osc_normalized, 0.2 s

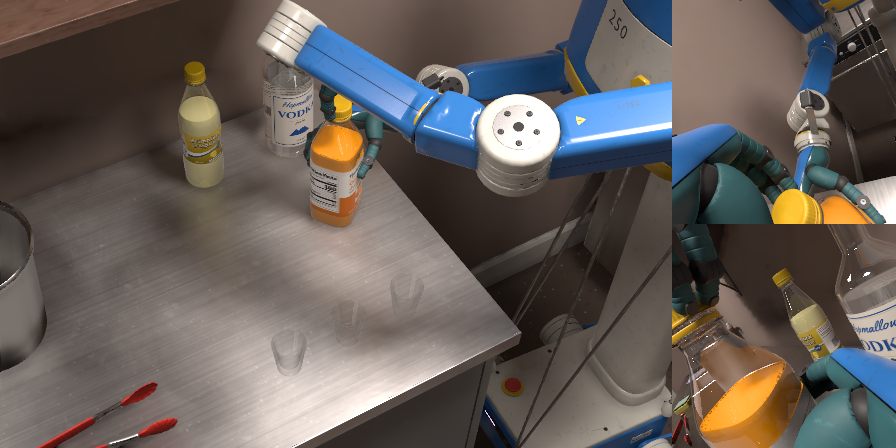R 470 -197 109, 71 66 -26, 68 -73 0, 67, tips 15 7 125, 21 88 125, 4 89 125. L 471 -194 237, -1 -1 -100, 83 56 -1, 32, tips 13 -22 124, 22 -69 125, 4 -69 125. Base. Camera 990 839 1303, -29 -59 -76, -90 43 2

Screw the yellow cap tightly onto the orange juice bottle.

[0.000, 0.000, 0.000, 0.000, 0.000, 0.000, -0.08, 0.000, 0.000, 0.000, 0.000, 0.000, 0.000, 0.000, 0.000, 0.000, -0.003, 0.001, -0.003, 0.000, 0.000, 0.000, 0.64, -0.003, 0.015, 0.012, -0.001, -0.013, 0.009, 0.000, 0.000, 0.000, 0.000, 0.000, 0.000]
